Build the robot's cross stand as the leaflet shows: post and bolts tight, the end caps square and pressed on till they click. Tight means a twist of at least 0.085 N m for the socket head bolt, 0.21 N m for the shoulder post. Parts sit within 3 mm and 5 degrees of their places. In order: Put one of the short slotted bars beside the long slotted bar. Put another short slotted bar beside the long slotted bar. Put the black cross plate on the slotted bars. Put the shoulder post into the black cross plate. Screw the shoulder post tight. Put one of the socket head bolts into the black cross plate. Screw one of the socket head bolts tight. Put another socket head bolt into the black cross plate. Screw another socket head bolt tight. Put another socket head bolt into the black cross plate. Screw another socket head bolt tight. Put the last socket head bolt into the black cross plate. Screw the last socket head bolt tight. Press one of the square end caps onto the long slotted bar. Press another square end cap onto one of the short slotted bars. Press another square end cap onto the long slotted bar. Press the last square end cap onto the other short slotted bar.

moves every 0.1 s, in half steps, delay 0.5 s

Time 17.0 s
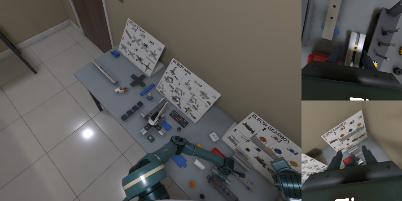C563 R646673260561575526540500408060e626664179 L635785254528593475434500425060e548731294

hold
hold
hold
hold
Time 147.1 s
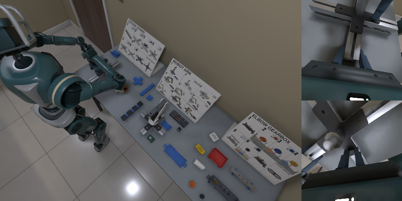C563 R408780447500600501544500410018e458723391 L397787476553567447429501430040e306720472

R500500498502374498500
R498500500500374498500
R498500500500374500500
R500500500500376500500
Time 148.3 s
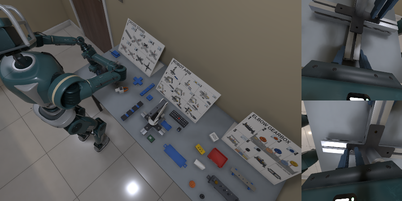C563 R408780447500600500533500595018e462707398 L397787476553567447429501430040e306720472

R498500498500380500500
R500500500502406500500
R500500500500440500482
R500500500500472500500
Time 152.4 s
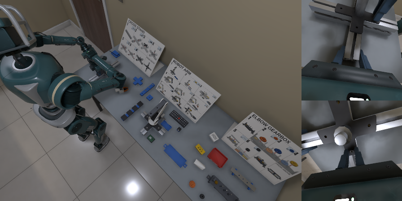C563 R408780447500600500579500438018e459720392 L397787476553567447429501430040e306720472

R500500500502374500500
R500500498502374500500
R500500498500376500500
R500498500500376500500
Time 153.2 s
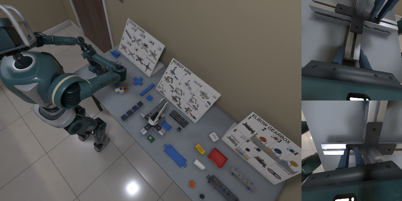C563 R408780446500600501543499590018e462708397 L397787476553567447429501430040e306720472

R500498500500374498500
R498500500500380500500
R500500500502408500500
R500500500500442500482
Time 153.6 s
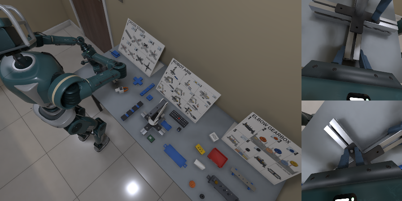C563 R408780447500600501456499590018e462704399 L397787476553567447429501430040e306720472

R502498500500472500500
R500500500
hold
R500500500500508500500
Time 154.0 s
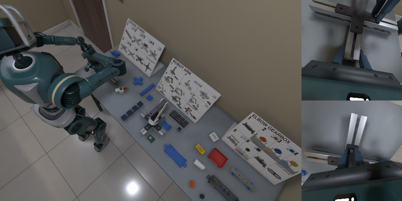C563 R408780447500600500403500525018e462699401 L397787476553567447429501430040e306720472

R500500500500550500500
R500500500500596500500
R500500500500620500500
R500500500500624500500
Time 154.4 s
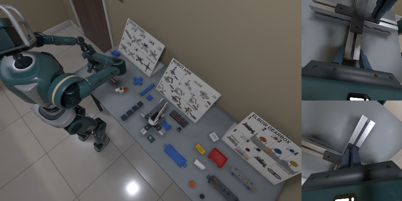C563 R408780447500600500400500507008e462698401 L397787476553567447429501430040e306720472

R500500500498626500500
R500500500498626502500
R500500500500626502500
R500500500500626500500
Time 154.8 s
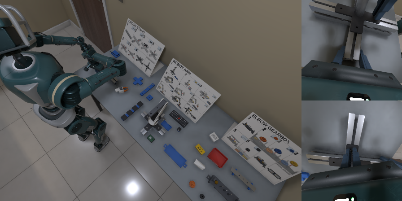C563 R408780447500600500413500550007e462700401 L397787476553567447429501430040e306720472

R500500500500626500500
R500500502500626500500
R500500502500624502500e497518492
R500500502500624502500
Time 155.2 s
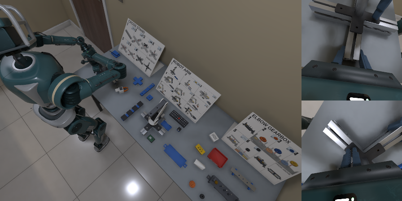C563 R408780447500600500485500599007e462704399 L397787476553567447429501430040e306720472

R500500502500626500500
R500500502500626500500
R500500504500626502500
R502500504500626502500
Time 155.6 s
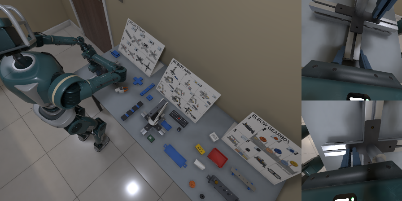C563 R408780446500600500568499574007e462709397 L397787476553567447429501430040e306720472

R502500504500626500500
R502500504500624500500
R502500504500622500500
R502500504500610500500
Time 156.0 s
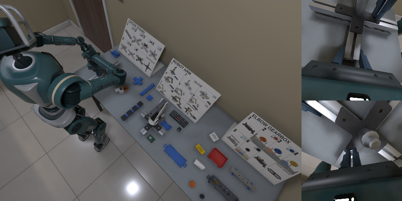C563 R408780446500600500600500493007e461714395 L397787476553567447429501430040e306720472

R502500504500570500500
R502500504500528500500
hold
hold
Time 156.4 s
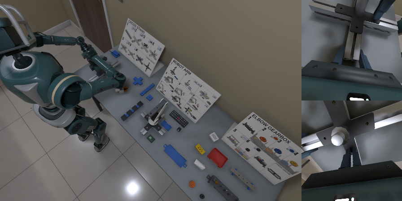C563 R408780446500600500557500418007e459720392 L397787476553567447429501430040e306720472

R502500504502546500500
R502500504502584500500
R502500504500568500500
R502500504500528500500
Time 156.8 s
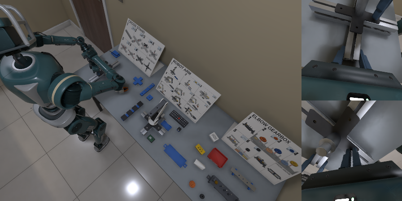C563 R408780446500600500519500402007e457724390 L397787476553567447429501430040e306720472

hold
hold
R500500500500500500500
hold
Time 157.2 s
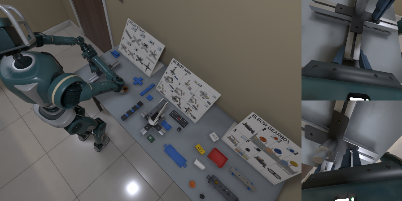C563 R408780446500600500483500402007e456727389 L397787476553567447429501430040e306720472

hold
hold
R500500500500498500511
hold
hold
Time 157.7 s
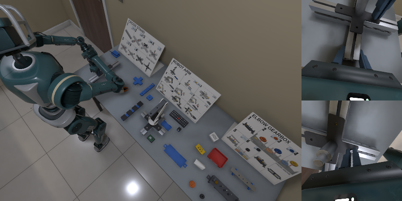C563 R408780446500600500476500403007e455728389 L397787476553567447429501430040e306720472

hold
R500500500500498500500
R500500502502460500500
R500500502502410500500
R502498502502382498500
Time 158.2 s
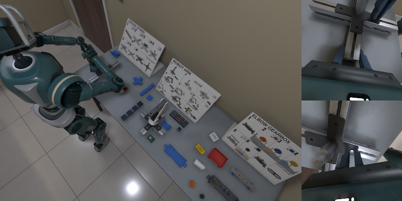C563 R408780446500600500477500403018e456728389 L397787476553567447429501430040e306720472

R502498500502376498500
R500500500500374500500
R500500498500374500500
R500500500500374500500
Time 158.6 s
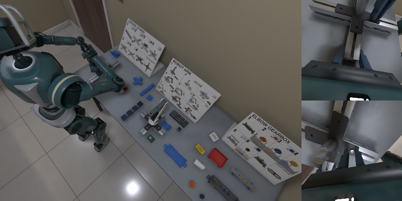C563 R408780447500600500496500400018e456727389 L397787476553567447429501430040e306720472

R500500500502374500500
R500500500502374500500
R500500498500376500500
R500500500500376500500
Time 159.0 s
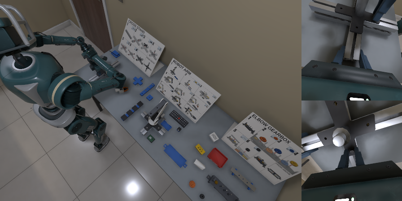C563 R408780447500600500575500434018e459720392 L397787476553567447429501430040e306720472

R498500500502374500500
R500500500502374500500
R500498500500374500500
R500500500500374498500
